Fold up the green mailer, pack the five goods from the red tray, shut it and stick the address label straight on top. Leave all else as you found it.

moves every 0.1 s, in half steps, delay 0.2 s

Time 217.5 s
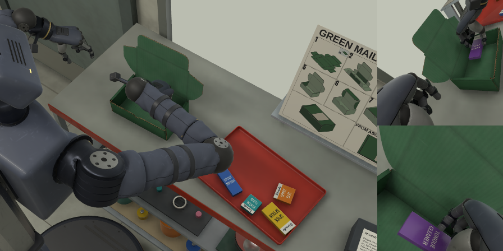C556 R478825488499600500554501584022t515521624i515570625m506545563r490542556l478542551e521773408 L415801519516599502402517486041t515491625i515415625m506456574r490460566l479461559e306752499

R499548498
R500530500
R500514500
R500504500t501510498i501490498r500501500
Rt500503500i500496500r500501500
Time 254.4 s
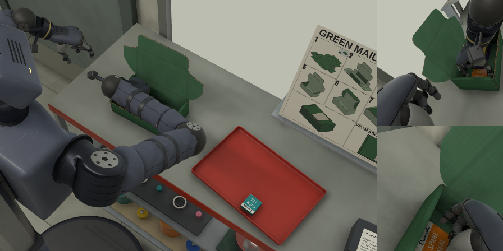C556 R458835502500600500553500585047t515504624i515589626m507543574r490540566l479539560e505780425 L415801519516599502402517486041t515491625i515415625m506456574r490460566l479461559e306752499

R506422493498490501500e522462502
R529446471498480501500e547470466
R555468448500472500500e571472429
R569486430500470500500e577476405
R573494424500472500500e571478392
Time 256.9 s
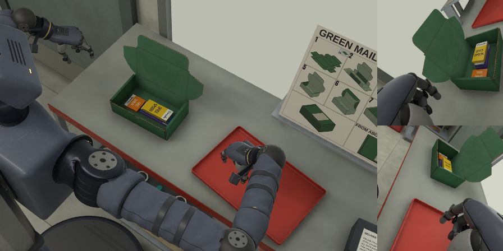C556 R540814418500600500440500580047t515504624i515589626m506543575r490540566l479539560e525742333 L415801519517599502402517486041t515491625i515415625m506456574r490460566l479461559e306752499

R542520453497482499500
hold
hold
hold
R499500503500500500500
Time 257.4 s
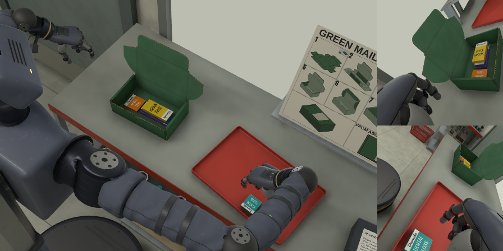C556 R554820403499600500425500567047t515504624i515590626m506543575r490540566l479539560e527744335 L415801519516599503402517486041t515491625i515415625m506456574r490460566l479461559e306752499

hold
R500518500t500501500
R496548501t500506500i500495500m500500498r500500498l500500499
R493568503t500501500i500501500m500500499r500500499e510514520
R497570503t500505500i500496500e512514525
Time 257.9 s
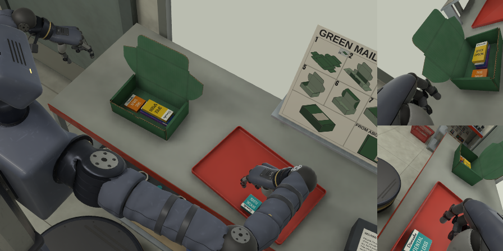C556 R553822404500600500425500567047t515504624i515590626m506543575r490540566l479539560e527745336 L415801519516599502402517486041t515491625i515415625m506456574r490460566l479461559e306752499

R499558503t500499500i500500499m500500501r500500501
R498542501
R497524499i500501500
hold
hold
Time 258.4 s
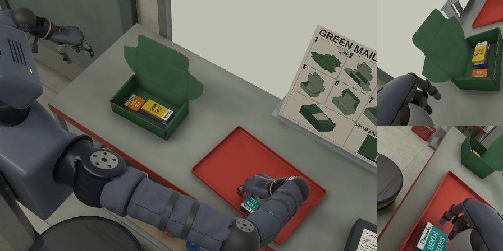C556 R552838405499600500425500567043t515508625i515587625m506543574r490540566l478539559e529749341 L415801519516599502402517486041t515491625i515415625m506456574r490460566l479461559e306752499

Rt500499500
Rt500508500i500492500
Rt500511500i500489500
Ri500489500
Rt500510500i500489500
Rt500509500i500493500
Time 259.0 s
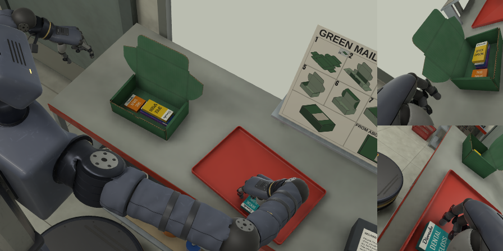C556 R552838404499600500425500567036t515512625i515582626m506543574r490540566l478539559e529749341 L415801519517599502402517486041t515491625i515415625m506456574r490460566l479461559e306752499

Rt500508500i500494500
Rt500500499i500495499
Rt500505498i501489498m500500498r500501498l501500498
Rt501511497i502484496m500500497r500500497
R502478499t501513498i502486497m500500497r500500497l501501497
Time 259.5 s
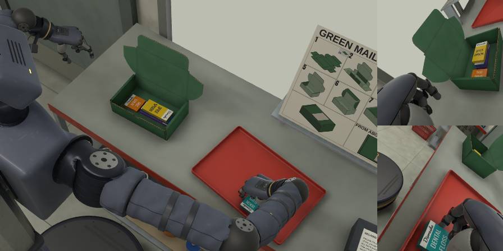C556 R552838404500600500425500567026t515518625i515575626m506543574r490540566l478539559e529749341 L415801519517599502402517486041t515491625i515415625m506456574r490460566l479461559e306752499

R504434499t501515497i502486497m500500497r500500497
R494404507500506500500m500500497r500500497l500500498
R476404522500516500500m500500497r500500497l500500498
R459424544500522500500t501515498m500500497r500500497l500500498
R450444565500526500500
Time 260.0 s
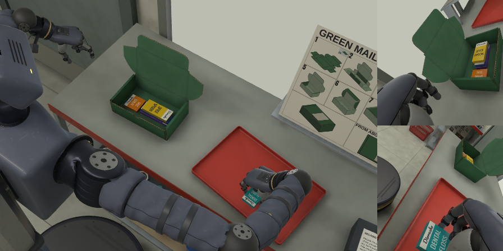C556 R551824405500600500428500569025t515518624i515573625m506544569r490540561l479540555e528745337 L415801519516599502402517486041t515491625i515415625m506456574r490460566l479461559e306752499

R440462577500526500500m500500497r500501497l500501498
R428474580500526500500
R420486581501530502500m500500497l500501498
R420496581501532502500m500501498r500501499
R423502582500534500500
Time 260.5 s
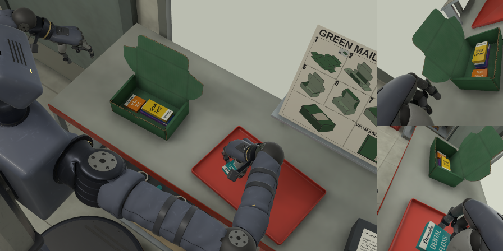C556 R535812423500600499446501584025t515518624i515573625m506544565r490541558l478541552e526743333 L415801519516599502402517486041t515491625i515415625m506456574r490460566l479461559e306752499

R425500581502534499500e522508545
R424498579503534501500m500501499r499501499l500501499
R422498580501534502500
R419500579500534500500
R422498580500534500500
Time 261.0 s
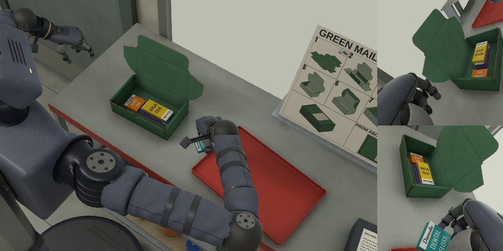C556 R514812445500600500474500596026t515518624i515573625m506545563r490542556l478542551e531745344 L415801519516599503402517486041t515491625i515415625m506456574r490460566l479461559e306752499

R425498581502534499500
R426498581502534499500
R426498581502534499500
R425498581500534500500e487538636
R425498583500534500500e473536640
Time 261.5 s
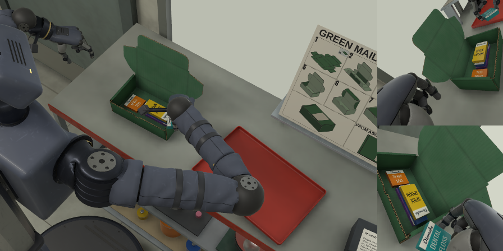C556 R493812466500600500504500600026t515518624i515573625m506545562r490542556l478542551e535754370 L415801519516599503402517486041t515491625i515415625m506456574r490460566l479461559e306752499

R427498582500534500500e460532638
R426502581500534500500e447530633
R425506583499534498500e437526628
R423510584502534499500e422524623
R425512583502534499500
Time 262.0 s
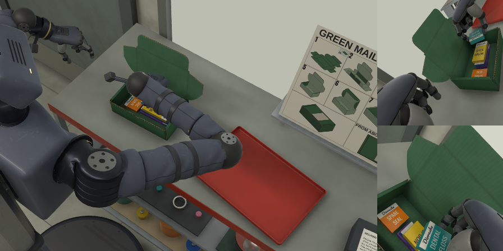C556 R472812488499600499535501594026t515518624i515573625m506545562r490542556l478542551e526764406 L415801519516599503402517486041t515491625i515415625m506456574r490460566l479461559e306752499

R442508566500526500500
R471502531
Rt502515497r500501500
R503500497502500499500
hold
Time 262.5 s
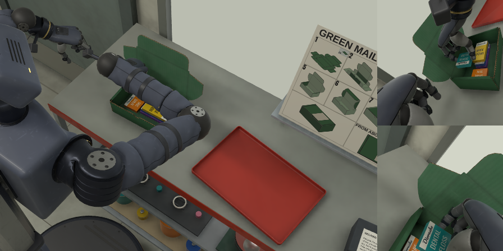C556 R458814503499600499554501584026t515518624i515573625m506545562r490542556l478542551e508769430 L415801519517599502402517486041t515491625i515415625m506456574r490460566l479461559e306752499

hold
hold
R499534498
R500568496
R500584496e491534488
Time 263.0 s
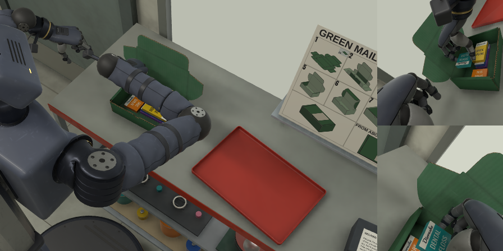C556 R458815503500600500554500584026t516518624i515573625m506545562r490543556l478542551e508769430 L415801519517599502402517486041t515491625i515415625m506456574r490460566l479461559e306752499

R501578497
R502556499
R501532497
R501514497
R501506497t501511498i501490498
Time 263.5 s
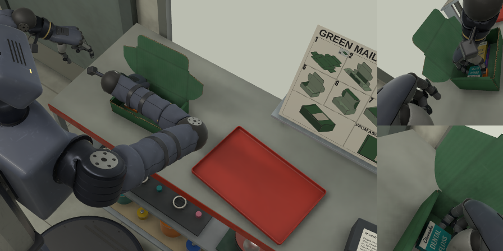C556 R459833502500600500554500584026t516518624i515573625m506545562r490543556l478542551e506777427 L415801519516599502402517486041t515491625i515415625m506456574r490460566l479461559e306752499

Rt500504500i500497500
R500500500t500499500i500501500
Rt500498500i500502500
Rt500497500i500503500
Rt500496500i500504500
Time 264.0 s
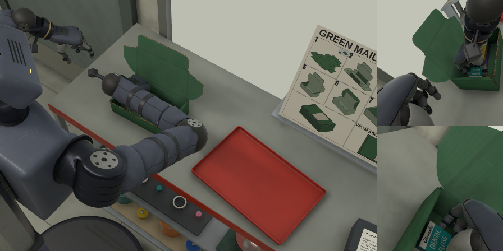C556 R459835502500600500554500584028t516517624i515575625m506545562r490543556l478542551e505778426 L415801519516599502402517486041t515491625i515415625m506456574r490460566l479461559e306752499

Rt500493500i500508500m500499505r500498503l500498504
Rm500498507r500499503l500499503
Rt499496500i500505500m500499508r500498507l501498506
Rm500500506r500500504l501500503
Rm500500505r500500504l500500503
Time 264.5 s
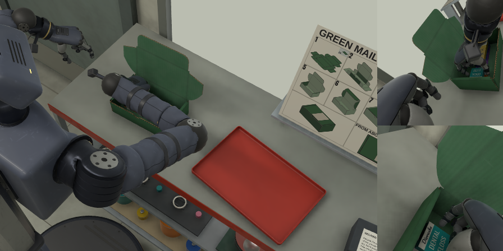C556 R459835502500600500554500584038t516510624i515583625m506544568r490542559l478541554e505778426 L415801519516599502402517486041t515491625i515415625m506456574r490460566l479461559e306752499

Rr500500502l500500502
Rr500500502
hold
Rr500499501l501500501
Rr500499501
hold
R500498500r500500501l500499501
R499488498
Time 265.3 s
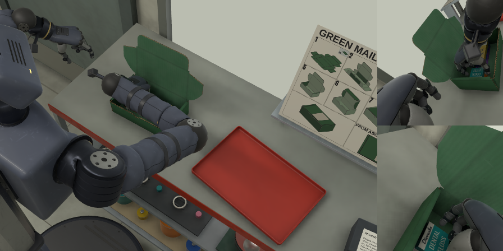C556 R459835502500600500554500584040t515509624i515584625m506544574r490540565l479540559e505778426 L415801519517599502402517486041t515491625i515415625m506456574r490460566l479461559e306752499

R499474498
R500448500
R503424497t500503500i500498500e514462509
R509414475505500496500t500504500i500496500e528458495
R518414452510500492500t500503500e538462481
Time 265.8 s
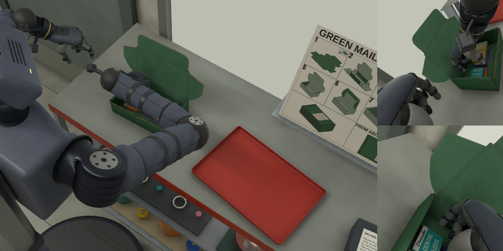C556 R459826502499600500554500584040t515509624i515584625m506544574r490540566l479539560e506776427 L415801519516599502402517486041t515491625i515415625m506456574r490460566l479461559e306752499

R525414449512500491500t500499500i500499500e541464473
R530410456510500494500t500504500i500495500m500500499r500500499l500500499e539460474
R530408467510500494500t500502500i500497500m499500500r500499500l501500500e534458478
R527408476510500492500t500504500i500495500r500499500e526456485 L504502499500502500500t500498500i500503500
R529408486506500493500t500504500m500500501r500500501e522452489 L529516486499512498500t500495500i500506500m500500499r500500499
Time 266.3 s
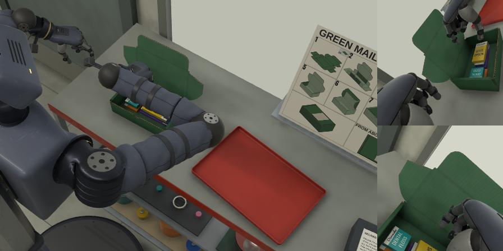C556 R465803492505599510554489584033t515513624i515578625m506544574r490540566l478539559e516765423 L415801519516599502402517486041t515491625i515415625m506456574r490460566l479461559e306752499

R533408496503500497500t500504500e520448490 L555530472499524498500t500498500i500503500m499500500r499500500e549558526
R534408517502500499500i500497500r500501500e514448497 L573540467499530498500t500497500i500503500m500500501e564568531
R538414537500500500500t501507499i501492499m500500498r500501498l500500498e508450503 L575542466501530497500t500499500i500503500m500500501
R547440559496500501500t500502500i500498500m500500499r500500499l499500500 L571542468501530497500t501492499i501510499m500500498r500499498l501500499
R554470576493500505500t500499500i499503500m500500501 L567540467499530498500t500497500i500505500m500500499r501500500l501500500
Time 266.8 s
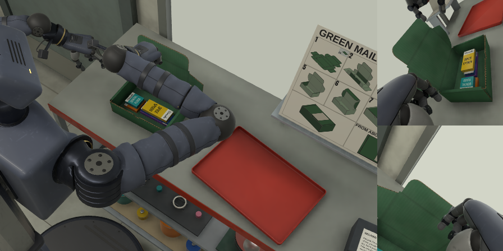C556 R473778492509599515553483583026t515518624i515574625m506543574r490540566l479539560e522752420 L427807513518598499402518503035t515488625i515419626m506456575r490460566l478461559e315762504

R556492588491500506500t500498500m500500501r500500501l500500501 L568540465499530498500t500496500i500503500
R553504585491500506500 L566540465499528496500i500501500m500500501r500500501
R532506554495500504500 L543526479501518497500t501490499i501510499m500500499r500500499l500500499
Lt500497500i500503500m500500501r499500500l500500501
Li499498500
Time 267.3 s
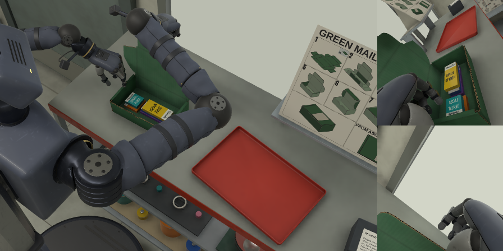C556 R486772512505600507554492584025t515519624i515575625m506543574r490540566l479539559e519746425 L445818505519598493406520529026t515482625i516426625m506456574r490460566l479461559e334777508

Lt499503500r500500501l500500501
hold
R503502501
R503502503
L502500499
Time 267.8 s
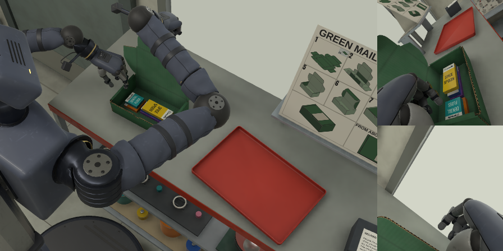C556 R486772513505600507553491584025t515519624i515575625m506543574r490540566l479539559e518747425 L446818504519598494407520530024t515480624i515426625m506457574r490460566l479461560e336778508

R500500500
L500500500
hold
hold
R503524497t500503500i501498500e505508491 L504528500t500496500i500502500
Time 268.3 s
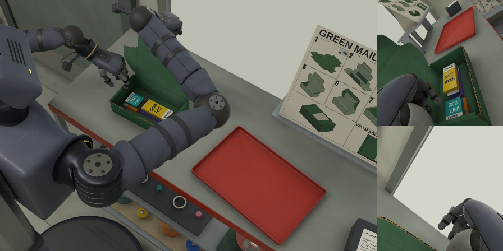C556 R487773513505600507554491584025t515519624i515575625m506543574r490540566l479539559e518747425 L446818504519598494407520530024t515480624i515426625m506457574r490460566l479461560e337779508

R503548492t500508499i501493499m500500498r500500499l500500499e507520486 L507554502t501489499i501509499m500500498r500500498l500500498
R503556490t500502500i500498500m500501500r500499500l501500500e506526487 L506556500t500495500i500504500m500500499r500499500l500500499
R500546494t501509499i501491499m500500498r500500498l500500498 L503542501t500495500i500507500m500500501r500499500
R499526496t500500501i500499501m500500501r500500501l500500501 L500526500t500491501i500509501m500500501r500500501l500500501
Rt500502501i500497501 L498516501t500497500i500503500
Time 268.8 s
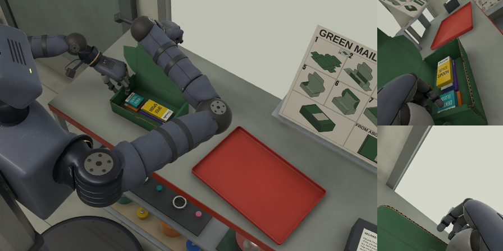C556 R487782512505600507554491584019t515524624i515572625m506544573r490540566l479539559e520750423 L447828505519598494407520530014t515473624i516431625m506457573r490460566l478461559e338782507

Rt499501501i499498501r500500501 L500512500t500496500i500505500
R500500500t499504500i499495500m500500501 L500514500t500500499i501506500
Rt500505500i500494500 L500518500t500501500i500504500
R500502500t500505500i500493500 L500524500t500499500i500504500
R497504499509500494500t500504500i501494500 L498524501t501491498i501506497m500500501r500500499l501500499
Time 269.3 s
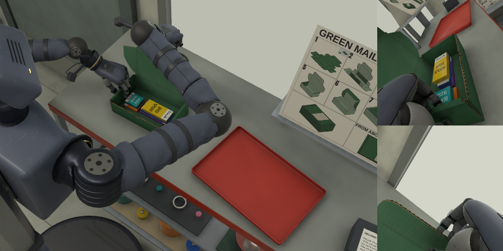C556 R487784511505600507554491584011t515528624i515566626m506543574r490540566l478539560e520752423 L447832505520598494407521530006t515469624i516441626m506456572r490460566l478461560e338784506

R497506497517500489500t500505500i501493500 Lt502481494i503515494m500501500r500500497l501500497
R498508494520500486500t500505500i501493500 Lt503472489i504522489m500500498
R497508493522500485500t500505500i501493500 L496522500497500503500t503471488i503519490m500500498r500500497l501500497
R497510493526500483500t500505500i501494499 Lm500500498r500500497l501499497
R495514493527500481500t500503500i500497499 Lm500500498r500500497
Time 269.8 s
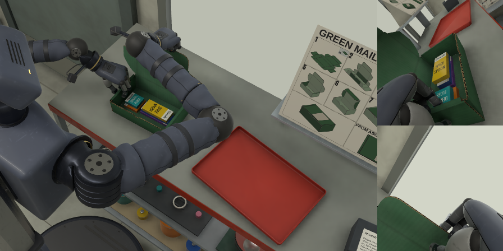C556 R487785510513597520552476582000t515535625i516556626m506543574r490540566l478539560e521754420 L448832505520598495407521530001t515468624i518449623m506454568r490460564l479461557e339784505

R495518493529500480500t501511496i502487495m500500499r500500499l501500499 Lm500500498r500500497l500500498
R496524495531500479500t502521491i504478490m500500497r500500497l501500497e499528487 Lt504474490i503519490r500500497l500500498
R496530495531500479500t504528486i506471485m500500497e499530487 Lm500501499l500500498
R496534495529500480500i505474487m500500497r500500497l501500497e496534489
R496538495529500480500m500500497r500500497l501500497 Li504520490m500501499r500499498l500499499
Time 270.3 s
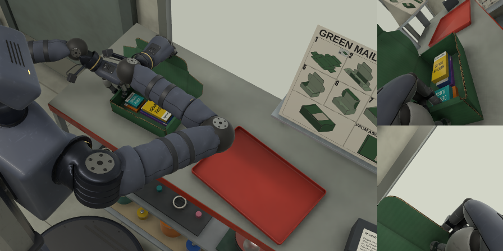C556 R485786509529584546545446571000t515538624i517551625m506544571r490540564l479539558e522760416 L447833505520598494407521530001t514466623i517448623m506453565r490460559l479460553e339784505

R496540495529500480500t503524489i505473486m500500497r500500497
R499546498529500480500i506471485m500500497r500500497l500500498
R499552498525500482500t502516493i504478490 Lm500501499r499499499l500499499
R490552487506498493500t501505498i501491497m500500501r500500501l500500501e491526493
R483546474484498508500t500498500i500498499e499512492
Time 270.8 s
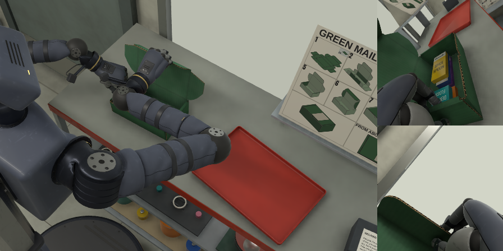C556 R484790507543561567533420551000t515543622i516554626m506545566r490540560l479539554e520769414 L447833505520598494407521530001t513466623i517448623m506453565r491459557l479459552e339784505

R487542477477500513500t501496500i501498499m500500502e500508494 Lm500501499r500498499
R492542484479502513500t500498500i501492498e499508496
R497542493484502508500t500499500i502489497
R500540496t500495500i501491497m500500501r500500501
R504534499t500484501i501498496m500499503r500500502l500500502
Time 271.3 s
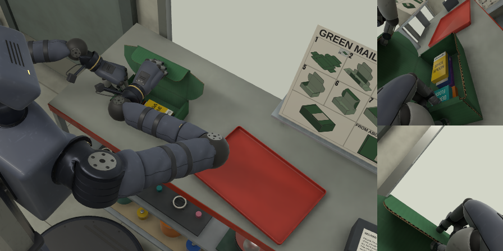C556 R480797502539567563536426556006t515537623i514571629m506545568r491540561l479539555e519773412 L447833505520598494407521530000t513466623i517447623m506454564r490457556l478458551e339784505

R504524500494500502500t500492501i502484495m500499504
R500500496t500488500i502491494m500499504r500500502l500500503
R492478486t500493500i501495496m500499503r500500502
R492466486493500503500t500486500i501509498m500500502
R494466491491500506500t500485500i500518500r499500502l500500501e507476508
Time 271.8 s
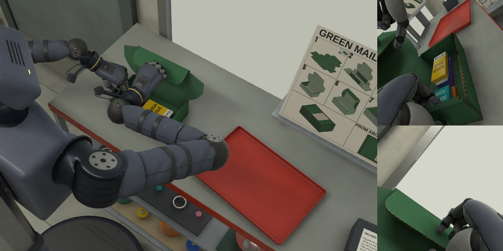C556 R479799499538569562537427558017t515523624i515567623m506544572r491540564l479539558e519774411 L447833505520598494407521530000t513466623i517448623m506454563r490457556l478458551e338784505

R499478498t500490500i500518501m500500501e504480509
Rt500495500i500512501e500494504
Ri499503502
Li504521489m500501499
Ri499498501
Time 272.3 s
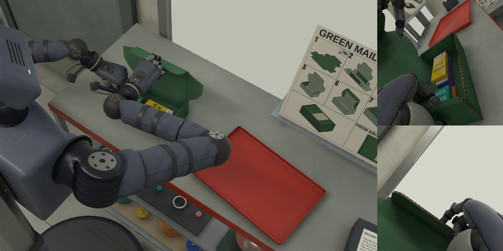C556 R478793497537572559538430561042t515508624i516588623m506543574r490540566l479539559e520771412 L447833505520598494407521530000t513466623i517448623m506454563r490457556l478458551e338784505

R499500496i500498501 L500516500
R480494467 L500508500
R464490435498498501500t500499500i500501500 L500502500t503481493i503516492
R477486432500486500500e522492463 L500498500t501494499i501506498
R507486446500472500500t500497500i500502500 L500494500t500501500i500499500m500499500
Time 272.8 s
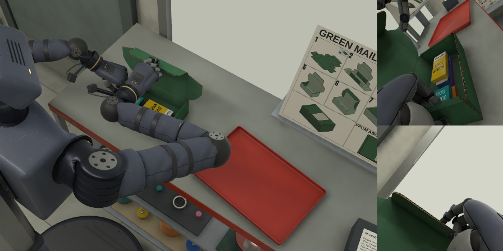C556 R475792492536572559538431561042t515508624i515586625m506543574r490540566l479539559e520772412 L447833505519598494407520530000t514466623i517447623m506454563r490457556l478458551e338784505

R543484472502464499500 L500488500t500502500i500498500
R568484488500462500500t500497500i500502500 L498474501t500499499i500501499
R586484477500464500500e547420342 L497442499t501500500i500500499
R590484456503466501500t500497500i500502500e525424324 L494416496499500498500t501504500i500496500m500501501
R582484431503468501500 L480412504497498488500t501514500i499482501m500502506r500501502l501502503
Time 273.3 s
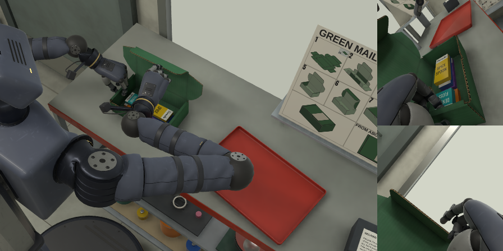C556 R483788483520572567520430569046t515505624i515589625m506543574r490540566l479539559e532762390 L447828505519598494407520529004t513468624i517445624m506453563r490457556l478458551e338783506

R568484417501468502500t500497500i500503500 L462426513494496479500t501505500i499490502m500501504r500502506l500502505
R544488420500468500500 L445444519490496476500t501509500i499486501m500501505r500502504l500501504
R525494432502470499500 L434460524491498478500t501513501i499485501m500500504r500501506l500500502
R515502451500478500500 L447476523495498483500r500501505l500500502
R510506477498488501500 L475490514i500491500m500501505
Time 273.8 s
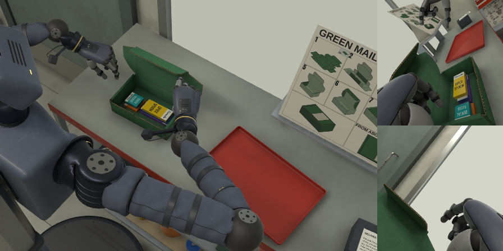C556 R499784465500571571500429571051t515502624i515592625m506543574r490540566l479539559e531747346 L438808507533594490410535526021t515478624i516429625m506455568r490459561l478460555e326775506

Re491510488 L497500503
Lr500500501l501500502
Re497512497
R500498500
Re494516496 Ll500500501
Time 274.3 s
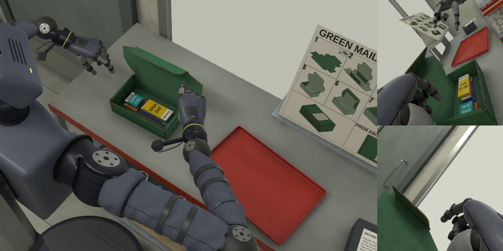C556 R501785461494571570494429571052t515501624i515592625m506543574r490540566l479539559e527746336 L434806509539592490412540525039t515490625i515417625m506457574r490460566l479461558e318771502

hold
Re496512495
hold
Re495516498
hold
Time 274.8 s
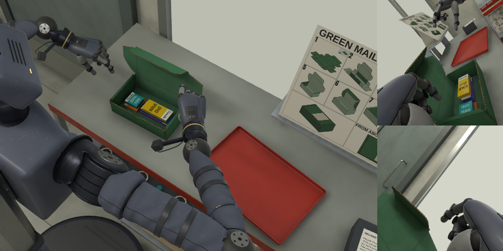C556 R501785460494571570494429571052t515501624i515592625m506543574r490540566l479539559e526749335 L434806509539592490412540525039t515490625i515417625m506457574r490460566l479461559e318771502

Re494516496
Re494516496
Re494516496
Re495516498
R503498501502496499500t500498500i500501500 L488494507498500494500t500504500i500495500
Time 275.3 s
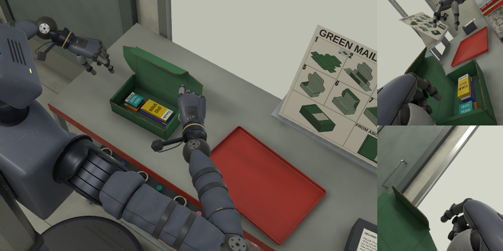C556 R501785460494571570494429571052t515501624i515592625m506543574r490540566l479539559e525753334 L434806509539592490412540525039t515490625i515417625m506457574r490460566l479461559e318771502

R514500497507482495500 L455478522494498485500
R523502493512472491500i500502500 L437470531492498475500t500506500i500493500e440464468
R528508493515472490500e465584492 L450474526495500470500t500505500
R530506499519472488500t500498500i500502500e470584512 L476482520501504470500t500505500i500496500
R532508509519472488500e478582530 L497490519508508471500
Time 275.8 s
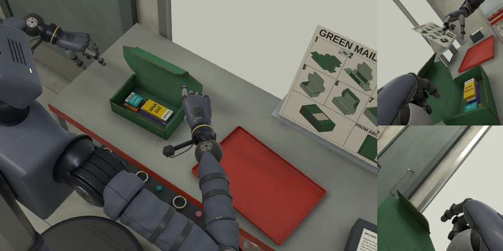C556 R504785460487567573482426565054t515500624i514594625m506543574r490540566l479539559e521762331 L425801514550585487418552523047t515495625i515411625m506457574r490460566l479461559e311767498

R531512514518472486500t500498500i500502500e485574543 L507494519512512471500t500503500i500497500
R529512519520472486500e493562554 L510496520515514473500
R526512522521472487500t500499500e500554566 L513496523515514473500t500503500i500497500
R527514526519472488500e504544576 L518494529513514473500
R530518531518470486500t500498500i500501500 L524496534513514473500t500502500i500497500
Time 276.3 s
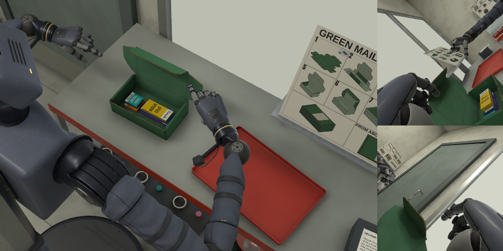C556 R511787463474555580459419542058t515497624i514597625m506543574r490540566l479539559e515783339 L425798519570571489437569536054t515500625i515406625m506457574r490460566l479461559e311775494

R531520540518470486500 L527498535515514473500
R528520545519472488500i501502500 L530502533515512473500t500502500i500498500
R527520547519472488500 L537500535515512473500
R526522550518472486500t500499500i500502500 L544500534516514474500t500503500i500498500
R528524555518472486500 L550504538516514474500i500498500
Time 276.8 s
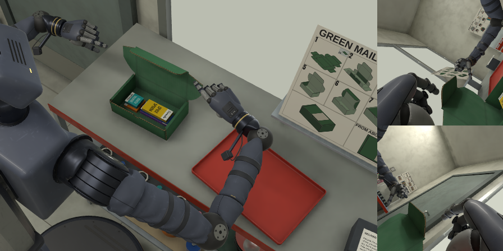C556 R518791473458543580442420513061t515495624i515599625m506543574r490540566l479539559e517792363 L433797528584552488461576552059t515504625i515402625m506457574r490460566l479461559e326789495

R524520551515476488500 L546506534513510478500e583508525
R513510527508488493500 L526504518506506487500
hold
R502500499500500500500 L499500496
L499500498501498502500
